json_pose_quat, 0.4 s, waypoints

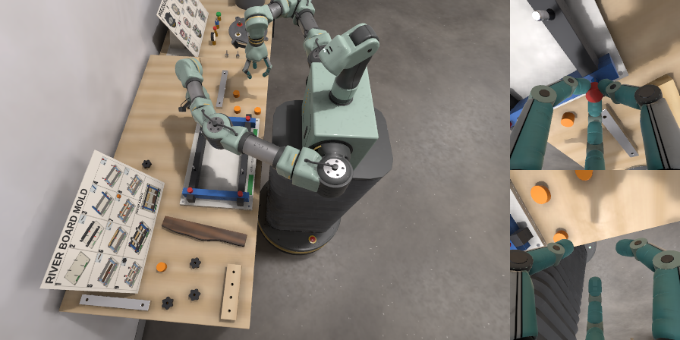R 293 -358 164, 0 0 -100, -72 -70 0, 56, tips 0 -36 146, 31 18 147, -31 18 146. L 515 -174 96, -2 0 -100, 100 0 -2, 12, tips 0 13 145, 12 -7 145, -14 -8 146. Base. Camera 228 521 1002, 4 -43 -90, -100 -7 -1
{"right": {"position": [0.293, -0.358, 0.164], "rotation": [0.003, -0.921, 0.388, 0.000], "gripper": 0.056, "thumb": [0.000, -0.036, 0.146], "index": [0.031, 0.018, 0.147], "middle": [-0.031, 0.018, 0.146]}, "left": {"position": [0.515, -0.174, 0.096], "rotation": [0.007, -0.708, -0.706, 0.005], "gripper": 0.012, "thumb": [0.000, 0.013, 0.145], "index": [0.012, -0.007, 0.145], "middle": [-0.014, -0.008, 0.146]}, "base": [0.000, 0.000, 0.000]}

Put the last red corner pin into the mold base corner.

{"right": {"position": [0.293, -0.357, 0.165], "rotation": [0.002, -0.923, 0.386, 0.001], "index": [0.031, 0.018, 0.146]}, "left": {"position": [0.515, -0.175, 0.084], "rotation": [0.010, -0.708, -0.706, 0.003], "gripper": 0.029, "thumb": [-0.001, -0.014, 0.128], "index": [-0.023, 0.011, 0.114], "middle": [0.023, 0.013, 0.113]}, "base": [0.000, 0.000, -0.001]}
